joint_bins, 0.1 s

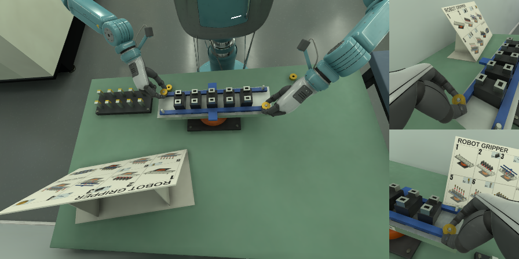R joints 84 76 -87 128 52 -41 81, 484 -224 114, 5 50 -87, 100 -8 1, 8, tips 16 30 124, 15 64 125, 7 43 67. L joints 79 46 -72 92 95 -50 16, 557 124 113, -25 -43 -87, -86 50 0, 8, tips 17 -31 124, 15 -64 125, 6 -44 67. Torso joints 247. Base. Camera 850 -27 678, -36 -13 -92, -2 99 -13

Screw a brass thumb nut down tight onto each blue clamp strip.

128 128 128 128 128 128 128 0 127 128 127 128 128 128 128 128 127 130 115 132 103 143 105 88 0 128 128 128 128 128 128 128 128 127 128 128 128 128
